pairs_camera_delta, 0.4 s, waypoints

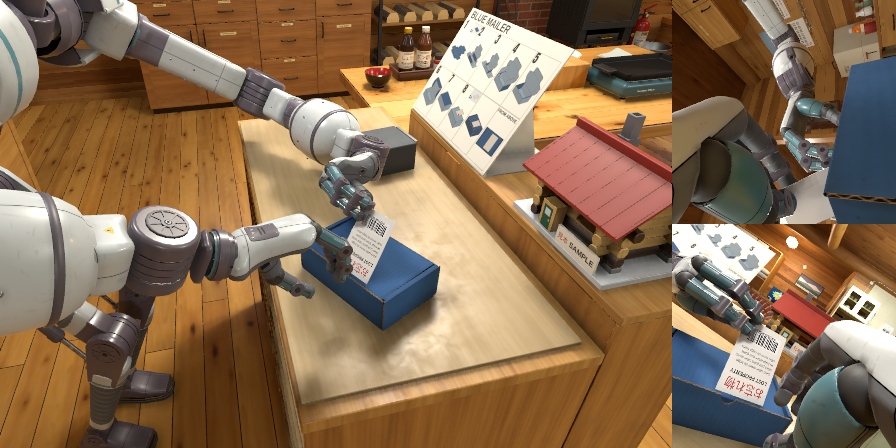R -25 82 737, 46 60 66, 79 -61 0, 30, tips 22 32 153, 30 83 155, 6 83 154. L 49 -23 829, 37 59 -72, 78 23 59, 0, tips 21 -53 152, 30 -69 154, 6 -69 154. Base. Camera 1388, -1 -82 -57

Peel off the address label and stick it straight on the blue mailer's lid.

R: position x=+0 y=+0 z=+0 grip=+1 thumb thumb_x=+0 thumb_y=-1 thumb_z=+0 index index_x=+0 index_y=+0 index_z=+0 middle middle_x=+0 middle_y=+0 middle_z=+0 | L: position x=+7 y=+2 z=+10 rotation rx=+2.9 ry=+1.6 rz=-2.5 thumb thumb_x=+0 thumb_y=-9 thumb_z=-3 index index_x=+0 index_y=+7 index_z=-3 middle middle_x=+0 middle_y=+5 middle_z=-3 | base forward=+0 left=+0 turn_left=+0.0
